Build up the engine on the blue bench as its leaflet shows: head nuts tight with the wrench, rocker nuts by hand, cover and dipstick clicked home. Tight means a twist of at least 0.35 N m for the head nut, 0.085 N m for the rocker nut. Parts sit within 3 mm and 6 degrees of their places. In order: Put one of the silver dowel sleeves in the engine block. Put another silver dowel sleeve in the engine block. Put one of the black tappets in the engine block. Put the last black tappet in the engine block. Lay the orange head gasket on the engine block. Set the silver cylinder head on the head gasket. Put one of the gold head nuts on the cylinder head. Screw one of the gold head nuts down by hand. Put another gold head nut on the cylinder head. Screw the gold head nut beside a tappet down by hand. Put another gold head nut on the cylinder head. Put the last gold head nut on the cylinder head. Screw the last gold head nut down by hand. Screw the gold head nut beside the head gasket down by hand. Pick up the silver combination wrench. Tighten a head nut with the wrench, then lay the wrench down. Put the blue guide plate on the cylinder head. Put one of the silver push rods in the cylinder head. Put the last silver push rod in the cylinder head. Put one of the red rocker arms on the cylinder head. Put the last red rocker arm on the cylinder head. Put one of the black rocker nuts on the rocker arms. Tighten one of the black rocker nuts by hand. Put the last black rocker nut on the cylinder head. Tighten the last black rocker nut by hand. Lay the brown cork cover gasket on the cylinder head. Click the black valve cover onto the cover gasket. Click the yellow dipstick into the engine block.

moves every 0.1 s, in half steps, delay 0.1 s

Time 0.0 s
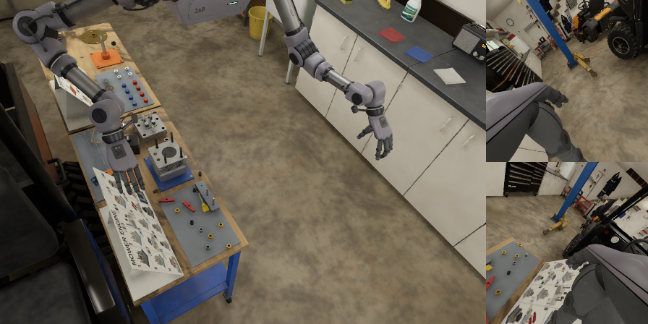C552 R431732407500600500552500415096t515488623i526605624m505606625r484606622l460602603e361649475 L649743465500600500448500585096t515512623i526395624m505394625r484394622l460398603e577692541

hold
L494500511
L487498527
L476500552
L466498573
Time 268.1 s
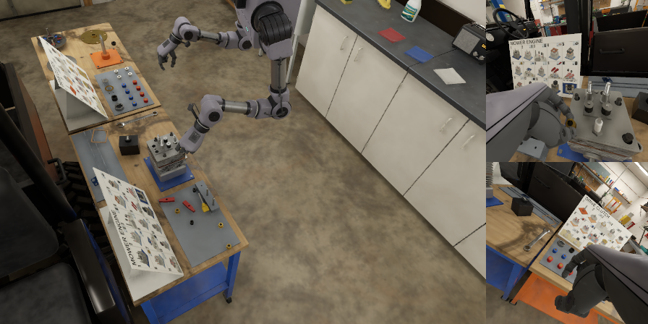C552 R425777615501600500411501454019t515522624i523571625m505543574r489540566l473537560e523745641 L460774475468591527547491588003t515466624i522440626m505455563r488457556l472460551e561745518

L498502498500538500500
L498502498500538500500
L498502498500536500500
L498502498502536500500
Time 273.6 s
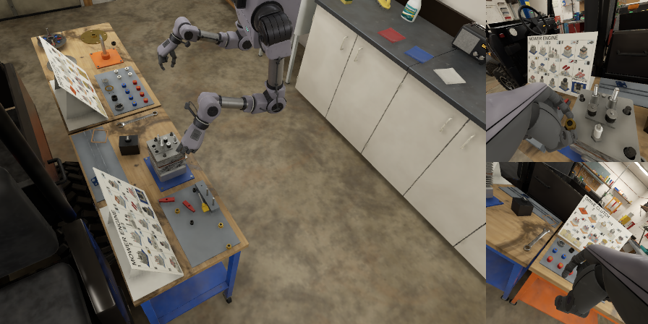C552 R425777615501600500411501454019t515522624i523571625m505543574r489540566l473537560e523745641 L460774475462591519526491596008t515470624i522438626m505457574r489460566l473463559e556746527

Li500501499
Lt500501500i500503499
Lt500497499i499508498
Lt501493498i499512497m500500497r500500497l500500498
Lt501489497i499514495
Lm500500497r500500497l500500497
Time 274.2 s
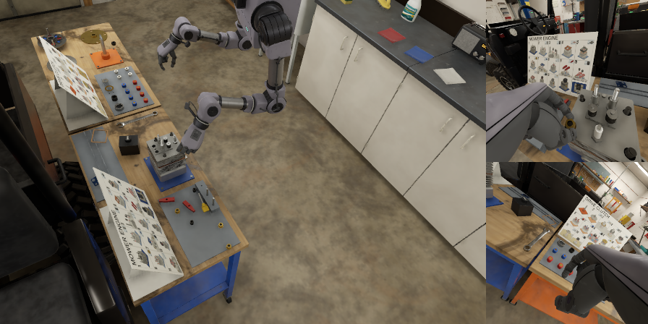C552 R425777614501600500411501454019t515522624i523571625m505543574r489540566l473537560e523745641 L460774475462591519526491596004t515468624i522440626m505457573r489460565l473463559e556746527

L500500502502508500500m500500497r500500497
L500500500502520500500m500500497l500500498
L502500498500530500500m500500497r500500497l500500498
L502500498500538500500m500500497r500499497l500500498
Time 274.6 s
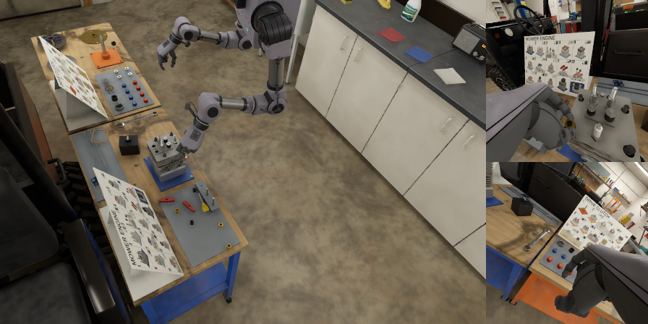C552 R425777615501600500411501454019t515522624i523571625m505543574r489540566l473537560e523745641 L460774475463590522531490594003t514467624i522441626m505457569r489460561l473463556e557746524

L500500498500542500500
L500500498500542500500t502491497m500500497r500499497l500499498
L500500498500542500500
L499500496500542500500
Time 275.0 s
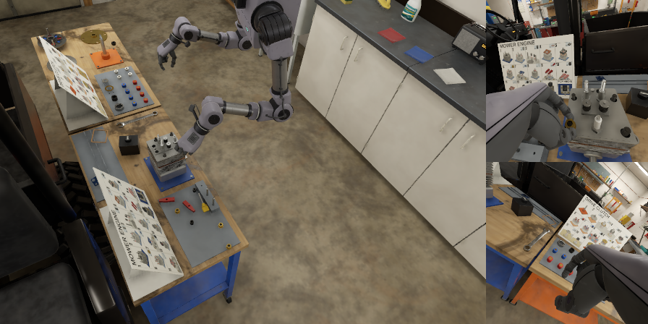C552 R425777615501600500411501454019t515522624i523571625m505543574r489540566l473537560e523745641 L460774475471591530556491582003t514467624i522441626m505457566r488459558l473462554e563744511

L499500496500542500500m500499498r500499499l500499498
L499500496500542500500
L498500498500542500500
L498500498502542500500
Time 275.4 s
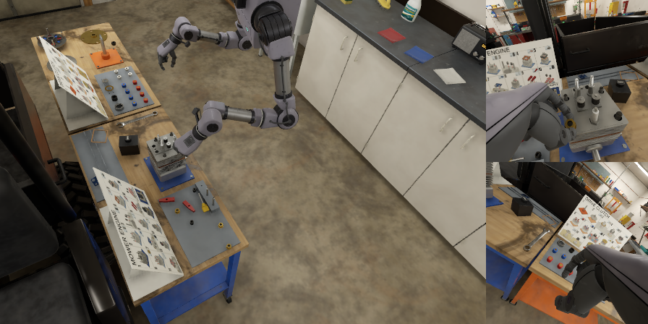C552 R425777615501600500411501454019t515522624i523571625m505543574r489540566l473537560e523745641 L460774474481591537577491563004t515467624i521441626m505456563r488458556l472461551e566740497

L497500497502542500500
L499500496500542500500
L500500498500534500500
L500500498500526500500t501493498i499510497l500499500
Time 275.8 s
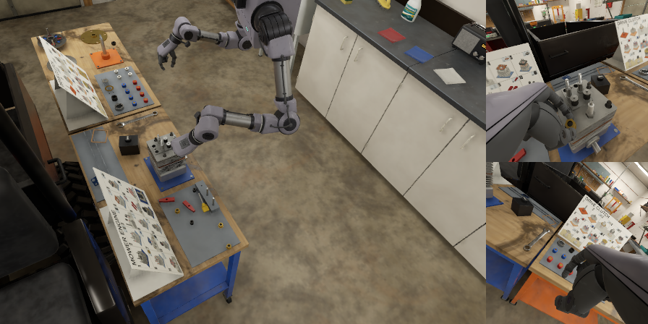C552 R425777615501600500411501454019t515522624i523571625m505543574r489540566l473537560e523745641 L459774474493591542592491537004t515467624i521441626m505456563r488458556l472461551e565735485

Lt501498499i500503499
L502500498500506500500t500501500i500499500l500501500
Ll500501500
Lt500501500
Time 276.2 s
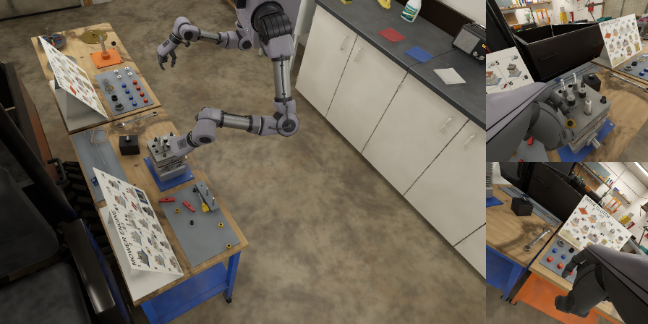C552 R425777615501600500411501454019t515522624i523571625m505543574r489540566l473537560e523745641 L459774474497591542596491526005t515468624i522440626m505456563r488458556l472460551e563734481

Lt500501500i500500499
Lt500503500i500498499
Lt500504500i501494499m500501503r500501503l500501502
L500500500m500501507r500501505l500501505
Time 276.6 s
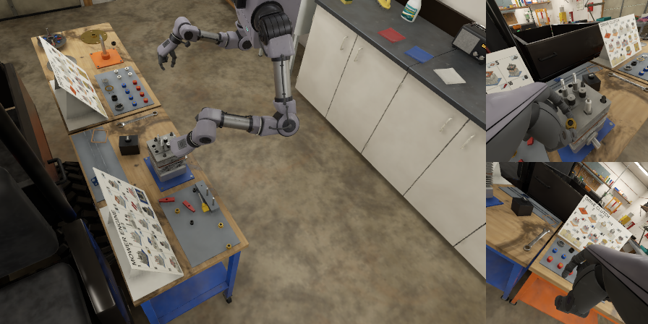C552 R425777615501600500411501454019t515522624i523571625m505543574r489540566l473537560e523745641 L460774474497591542596491526008t515469624i522438625m505456563r488458556l473461551e563733481

Li500497500m500501508r500501505
L500500500500498500500t500501501m500500506r500501506l500501505
L500500500500492500500m500500505r500501505l500500504
L500500502500482500500r500501504l500500503
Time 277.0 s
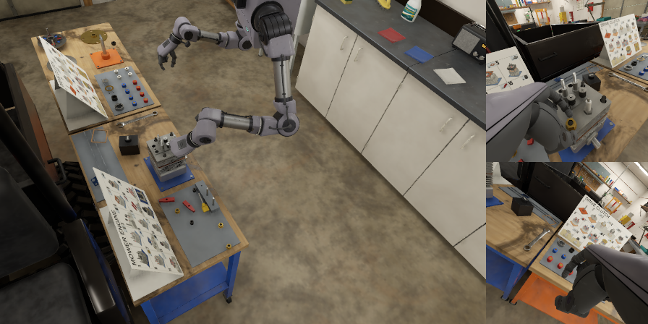C552 R425777615501600500411501454019t515522624i523571625m505543574r489540566l473537560e523745641 L460774474497591542596491526013t515473624i522433625m505457571r489459562l473462556e563734481

L503500503500470500500
L505502503500462500500
L505500503500460500500
L502500502500458500500
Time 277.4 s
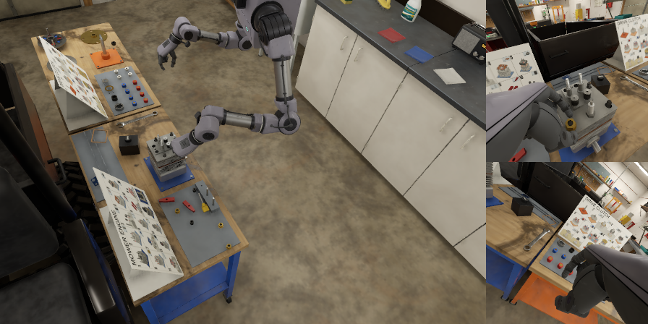C552 R425777615501600500411501454019t515522624i523571625m505543574r489540566l473537560e523745641 L460774474489591541589491544013t515473625i522433625m505457574r489460566l473462559e566736487

L502500502500458500500
L503502503500460500500
L503502503500460498500
L503500503500460498500
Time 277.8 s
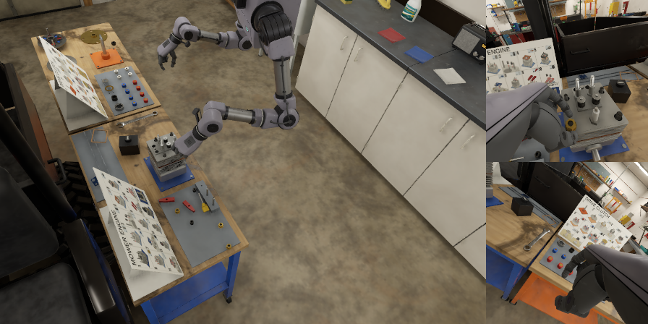C552 R425777615501600500411501454019t515522624i523571625m505543574r489540566l473537560e523745641 L460774474477590536570490571013t515473625i522433625m505457574r489460566l473462559e565742503

L503500503500460500500
L503500503498458500500
L501502504500458500500
L499502506500460500500
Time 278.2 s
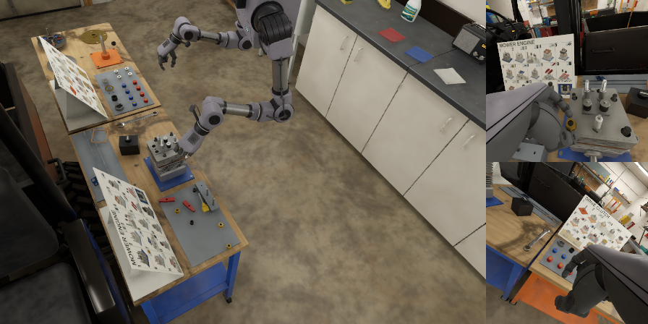C552 R425777615501600500411501454019t515522624i523571625m505543574r489540566l473537560e523745641 L460774474468590529550490586013t515473625i522433625m505457574r489460566l473462559e562744514

L501502504500466498500
L501500504500474498500
L500500500
L500500500498496500500
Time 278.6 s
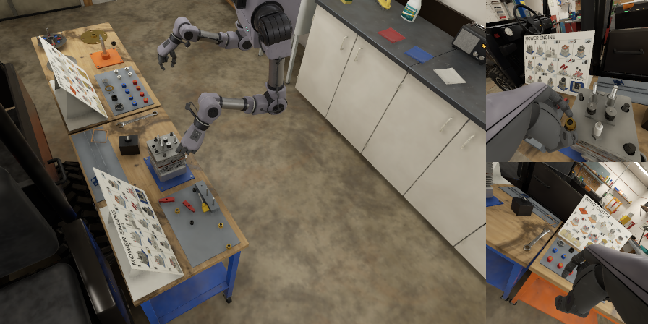C552 R425777615501600500411501454019t515522624i523571625m505543574r489540566l473537560e523745641 L460774475463591520527490596013t515473625i522433625m505457574r489460566l473462559e556746526

hold
Lt500497500
Lt500494500i499503501
hold
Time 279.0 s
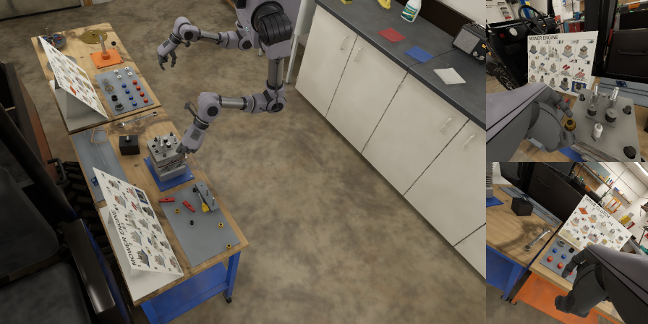C552 R425777615501600500411501454019t515522624i523571625m505543574r489540566l473537560e523745641 L460774475462591519526491596012t515473625i522433625m505457574r489460566l473462559e556746527

Lt500494500i499504500
Lt500495500i499506500
Lt500497500i499507500
Lt501497499i500503499
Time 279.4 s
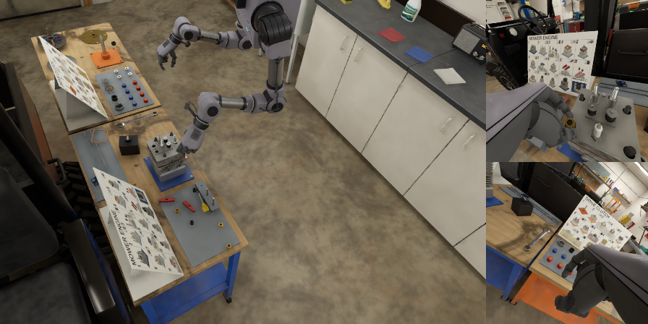C552 R425777615501600500411501454019t515522624i523571625m505543574r489540566l473537560e523745641 L460774475462591519526491596005t515467625i522437626m505457574r489460566l473462559e556746527

L500502498500508500500t501492497i500506497m500500499r500500499l500500499
L500502498500520500500t501488496i499509496m500500497r500500497l500500497
L499500496500530500500t501487496i499511496
L499500496500536500500m500500497r500500497
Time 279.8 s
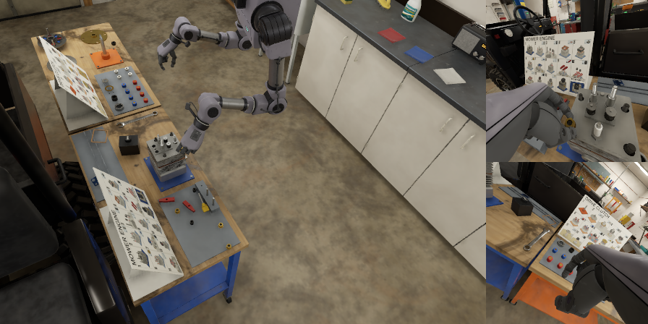C552 R425777615501600500411501454019t515522624i523571625m505543574r489540566l473537560e523745641 L460774475464591521532491594003t515466624i522439625m505457573r489460565l473462558e558746524

L499500494500540500500m500500497r500500497l500500498
L499500494500542500500m500500497l500500498
L497500495500542500500m500500497r500500497l500500498
L497500497500542500500t502488496m500500497r500499497l500499498
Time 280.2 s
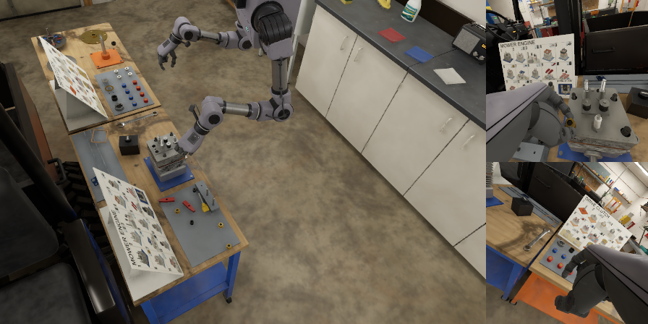C552 R425777615501600500411501454019t515522624i523571625m505543574r489540566l473537560e523745641 L460774475471591530556491583003t514466624i522439625m505457569r489460561l473462555e563744512

L497500497502542500500
L497500497502542500500m500500497r500499498l500499498
L497500495500542500500
L497500497500542500500
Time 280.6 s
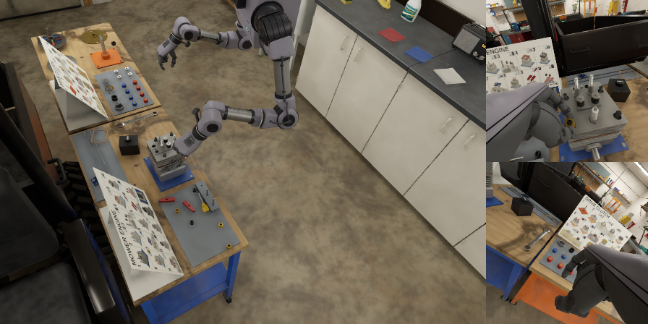C552 R425777615501600500411501454019t515522624i523571625m505543574r489540566l473537560e523745641 L460774474481591538578490562002t514466624i522439625m505457566r488459558l473461553e566740497

L497500497500542500500m500499498r500499499l500499499
L495500497500540500500
L495500497500534500500
L497500497500526500500t501491498i499507498r500499499
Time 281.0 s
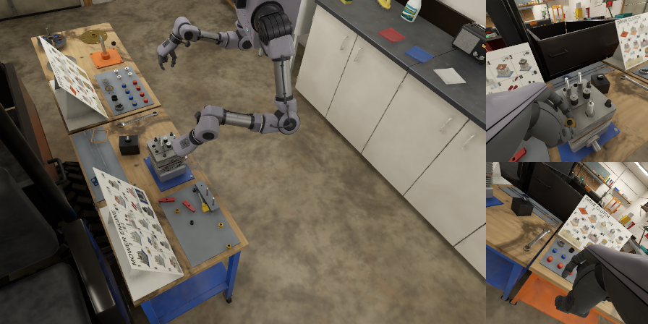C552 R425777615501600500411501454019t515522624i523571625m505543574r489540566l473537560e523745641 L460774474493591541592490538003t515466624i522440625m505456563r488458557l472460552e565735485

L497500497500516502500t501497499i500502499r500500499
Lt500500499i500499500m500500501r500501500
L500500498500500500500t500500499r500501501
Lt499500500i500499500
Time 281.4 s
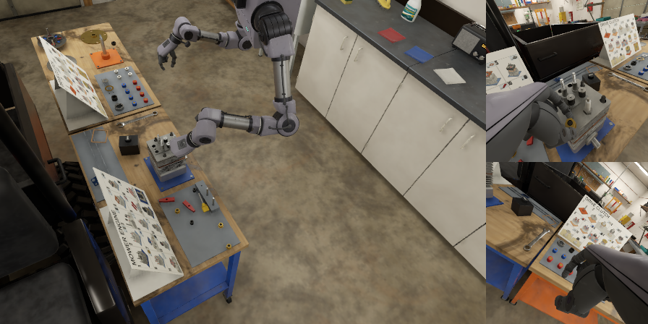C552 R425777615501600500411501454019t515522624i523571625m505543574r489540566l473537560e523745641 L460774474498591542596491526005t515467624i522439625m505456563r488458556l472460551e563734481

Lt500501500i500499500
Lt500502500i500497500
Lt500506500i500495500m500501503r500501503l500501502
Lt500505500m500500506r500501505l500501504
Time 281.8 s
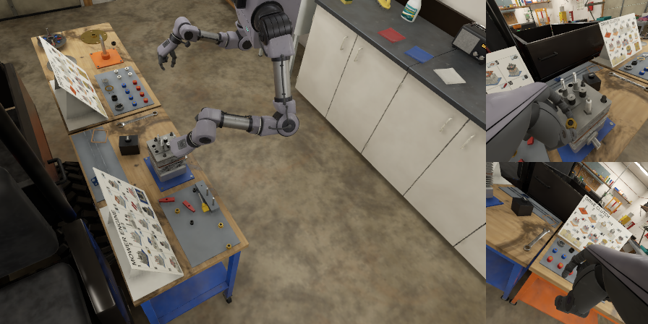C552 R425777615501600500411501454019t515522624i523571625m505543574r489540566l473537560e523745641 L460774474498591542596490526008t515469624i522436625m505456564r488458557l472460551e563734481

Li500498500m500501507r500501506l500501505
Lm500500506r500501506l500501505
L500500502500492500500i500501500m500500505l500501504
L502500502500482500500r500500503
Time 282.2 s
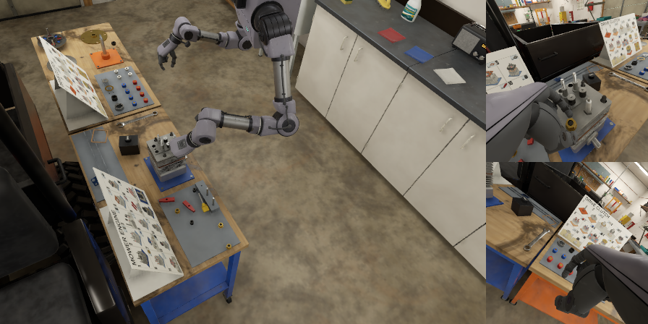C552 R425777615501600500411501454019t515522624i523571625m505543574r489540566l473537560e523745641 L459774474498591542596490527013t515473624i522433625m505457571r489460564l473462557e563734481

L504500501500470500500
L504500501500462500500l500500501
L505500503500458500500
L503502503500458500500
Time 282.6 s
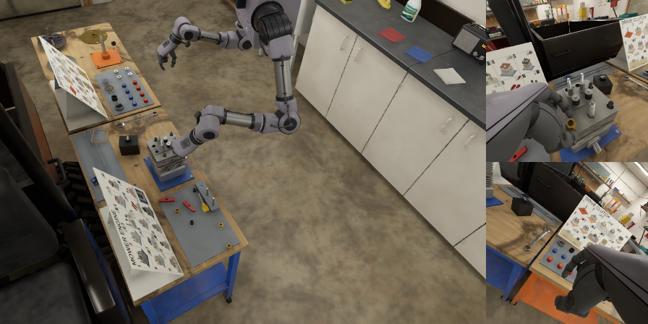C552 R425777615501600500411501454019t515522624i523571625m505543574r489540566l473537560e523745641 L460774474488591541588490547013t515474624i522434625m505456574r489460566l473462559e566736487

L503502503500458500500
L503500503500458500500
L505500503500460500500
L505502503500460500500
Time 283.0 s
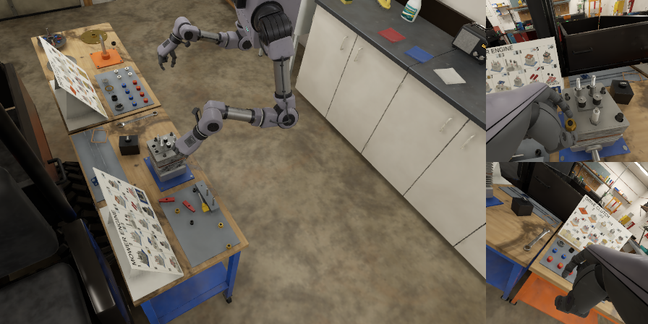C552 R425777615501600500411501454019t515522624i523571625m505543574r489540566l473537560e523745641 L460774474477590536570490571013t515474624i522434625m505456574r489460566l473462560e566741500

L503502503500460498500
L501502504500458498500
L501500504498458500500
L501500504498460500500
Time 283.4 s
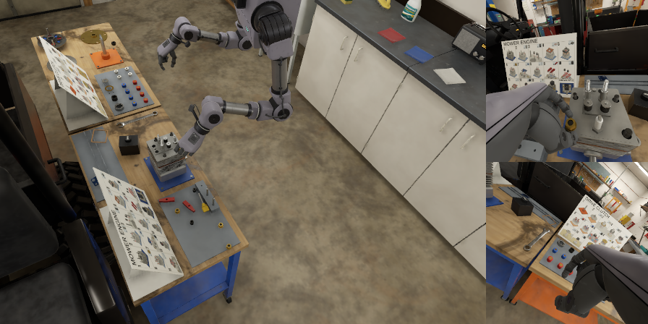C552 R425777615501600500411501454019t515522624i523571625m505543574r489540566l473537560e523745641 L460774475468591527546490588013t515474624i522434625m505456574r489460566l473462560e562744514

L501500504500468500500
L498500502500476500500
L500502500500486498500
hold
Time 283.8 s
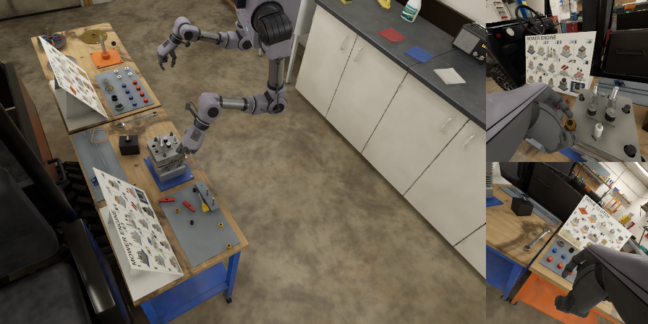C552 R425777615501600500411501454019t515522624i523571625m505543574r489540566l473537560e523745641 L460774475462590520527490596013t515474624i522434625m505456574r489460566l473462560e557746526

L500500500
hold
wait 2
L500498500t501499500i500501500
Lt501495500i500504500
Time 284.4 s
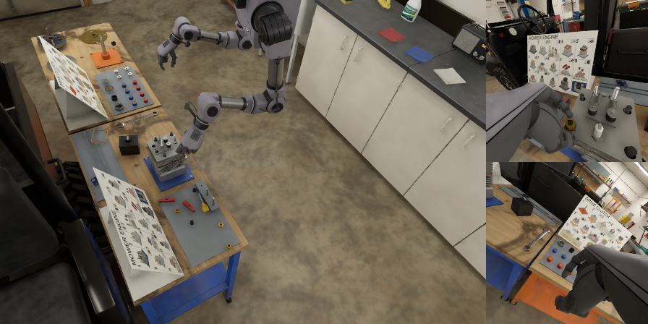C552 R425777615501600500411501454019t515522624i523571625m505543574r489540566l473537560e523745641 L460774475463591519526490596013t515474624i522434625m505456574r489460566l473462560e556746527

Lt500495500
Lt500496500i500504500
Lt500496500i500504500
Lt500496500i500504500
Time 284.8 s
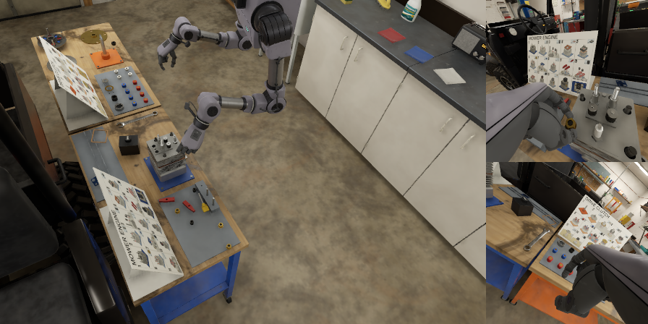C552 R425777615501600500411501454019t515522624i523571625m505543574r489540566l473537560e523745641 L460774475463591519526490596006t515469624i522438626m505456574r489460566l473462560e556746527

Lt500496500i500499500
Lt500498499i500503499
Lt501494498i500508497m500500498r500500498l500500498
Lt501490497i499513496m500500497r500500497
Lt501490497m500500497l500500497
L500500500500508500500m500500497r500500497
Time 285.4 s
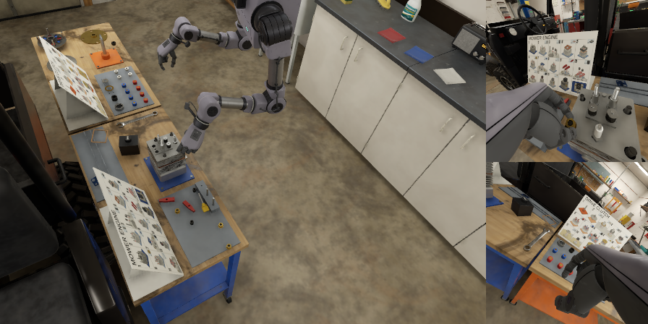C552 R425777615501600500411501454019t515522624i523571625m505543574r489540566l473537560e523745641 L460774475463591519526490596003t515466624i522440625m505456572r489460564l473462558e556746527

L500500500500516500500m500500497r500500497l500500498
L500500498500526500500m500500497l500500498
L500500498500532502500m500500497r500500497l500500498
L499500496500534500500
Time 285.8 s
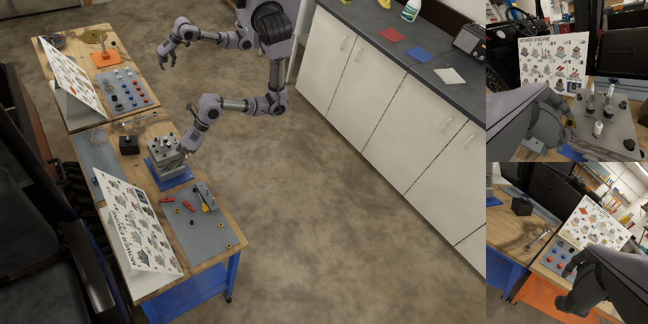C552 R425777615501600500411501454019t515522624i523571625m505543574r489540566l473537560e523745641 L460774475466591524538490592003t514466624i522440625m505456568r489460561l473462555e558746522

L497500497500536500500m500500497r500499497l500499498
L498500498500536500500
L500500498500536500500t502490497m500500497r500499498l500499498
L500500498502530500500
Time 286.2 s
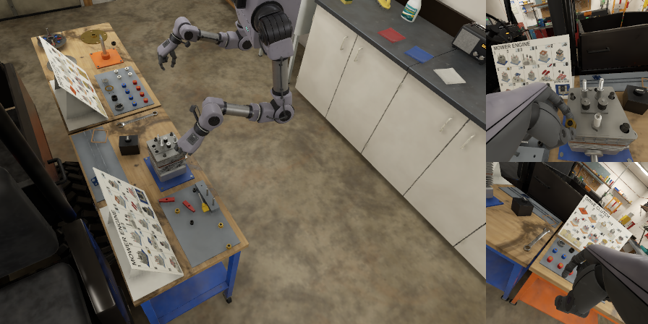C552 R425777614501600500411501454019t515522624i523571625m505543574r489540566l473537560e523745641 L460774474473591532560491579003t514466624i522440625m505456565r488459557l473461553e563744510

L500500498502522500500
Lm500499499r500499499l500499499
L500500500500504500500
hold
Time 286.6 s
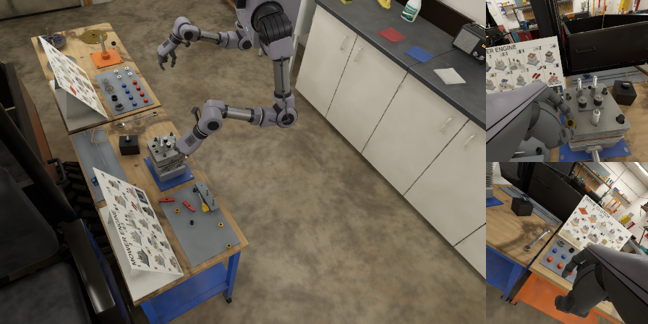C552 R425777615501600500411501454019t515522624i523571625m505543574r489540566l473537560e523745641 L460774474477591535570490571003t514466624i522440625m505456563r488458556l472461552e565741502

hold
L500500500500508500500
L500500498500516500500
L500500498500526500500
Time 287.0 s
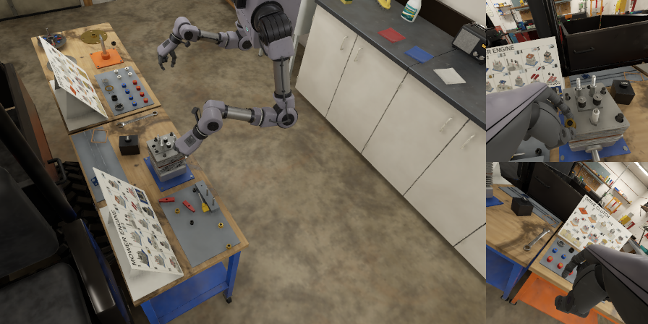C552 R425777615501600500411501454019t515522624i523571625m505543574r489540566l473537560e523745641 L460774474479591536573490568003t514466624i522440625m505455563r488458556l472460551e565741501

L498500498500532500500
L497500497500534500500
L497500497500536502500
L498500498500536502500
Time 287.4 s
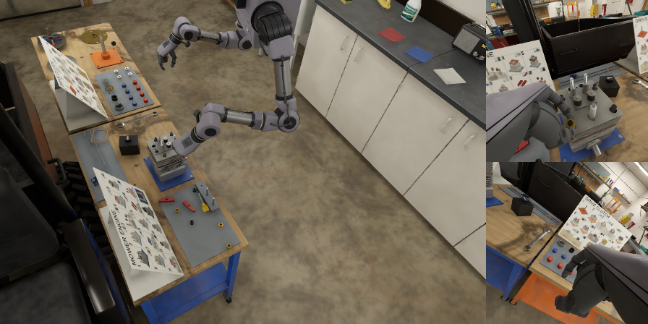C552 R425777615501600500411501454019t515522624i523571625m505543574r489540566l473537560e523745641 L460774474487591540586490550004t515466624i522440625m505455563r488458556l472460551e566738491

L498500498500534500500
L498500498500530500500
L498498498500524500500
hold
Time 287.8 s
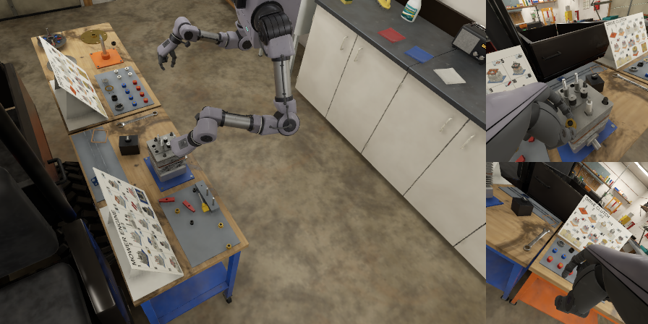C552 R425777615501600500411501454019t515522624i523571625m505543574r489540566l473537560e523745641 L460774474496591542595491529004t515466624i522440625m505455563r488458556l472460551e564734483

hold
L500496500
hold
hold
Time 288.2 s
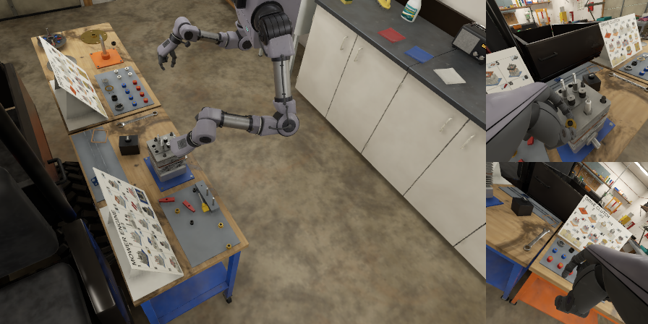C552 R425777615501600500411501454019t515522624i523571625m505543574r489540566l473537560e523745641 L460774474497591542596491526004t514466624i522440626m505455563r488458556l472460551e563734481

L500496498
Lt503490497r500499500
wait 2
L500498500
L500500500t502492498i499509497
Lt501497499i500503499
Lt500501500i500499500
hold
Lt500501500i500499500
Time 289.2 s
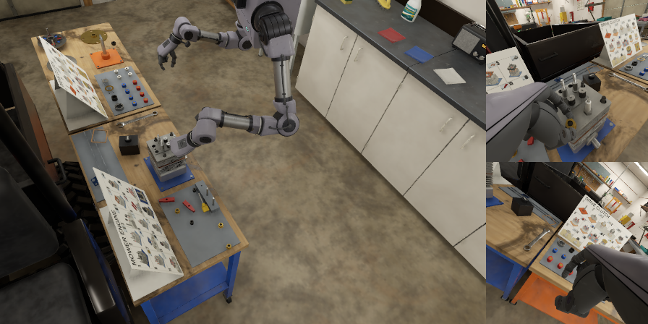C552 R425777615501600500411501454019t515522624i523571625m505543574r489540566l473537560e523745641 L459774474497591542596491526006t514468624i522438626m505455563r488457556l472460551e563734481

Lt500501500i500499500
Lt500503500i500497500
hold
Lm500501503r500501502l500501502
Lm500501507r500501505l500501504
Lt501501500m500501508r500501505l501502505
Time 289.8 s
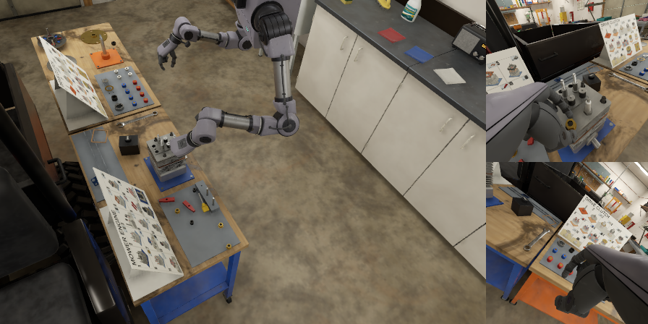C552 R425777615501600500411501454019t515522624i523571625m505543574r489540566l473537560e523745641 L460774474497591542596491526010t514471624i522435626m505456564r488457557l472461552e563734481

L500500500500492500500m500501507r500501505l500501505
L502500500500484500500m500500505r500501505l500501504
L504500501500474500500r500501504
L504500501500466500500r500501503
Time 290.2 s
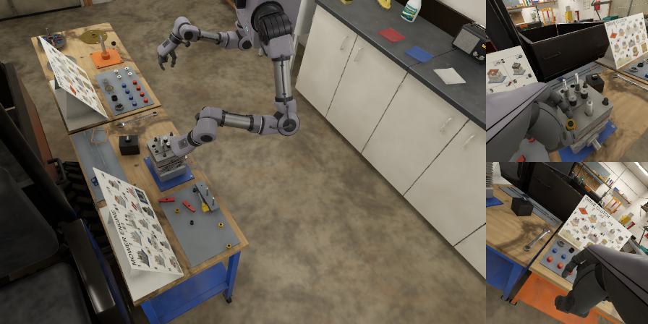C552 R425777615501600500411501454019t515522624i523571625m505543574r489540566l473537560e523745641 L460774474494591542594491533010t515472624i522435626m505457573r489459564l473462558e564734483

L503500503500460500500m500500501l500500501
L503502503500460500500
L503502503500462500500
L502500502500462500500
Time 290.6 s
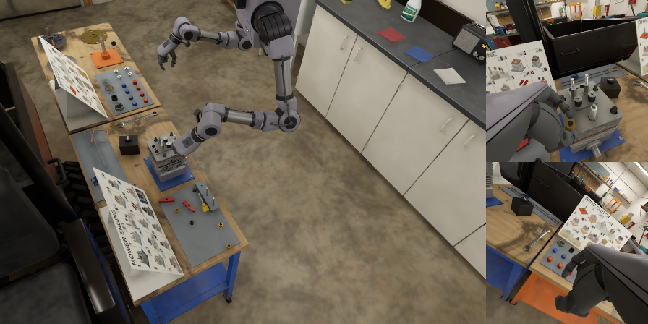C552 R425777615501600500411501454019t515522624i523571625m505543574r489540566l473537560e523745641 L460774474483591539581491558011t515472624i522435626m505457574r489460566l473462560e566738492

L502500502500462500500
L503500503500462500500
L503502503500462498500
L503502503500464498500
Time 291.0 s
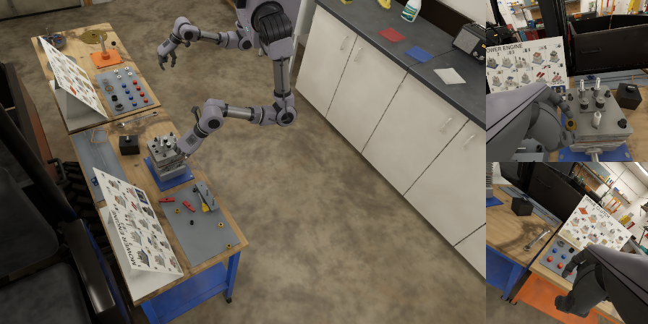C552 R425777615501600500411501454019t515522624i523571625m505543574r489540566l473537560e523745641 L460774474473590533563490577011t515472624i522435626m505457574r489460566l473462560e565742504

L501500504500468500500
L500500502500476500500
L500500500
L500500500498496500500
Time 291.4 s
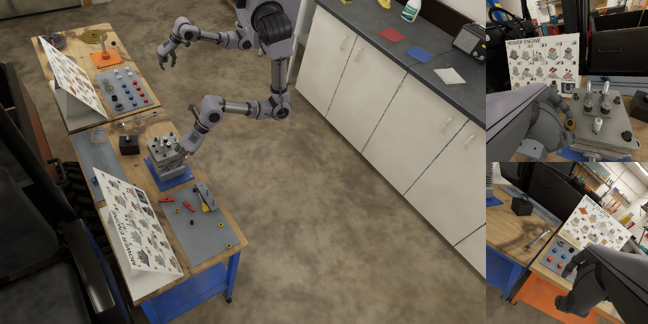C552 R425777615501600500411501454019t515522624i523571625m505543574r489540566l473537560e523745641 L460774475467590527545490588011t515472624i522435626m505457574r489460566l473462560e561745516

hold
hold
L507500494
L514500489
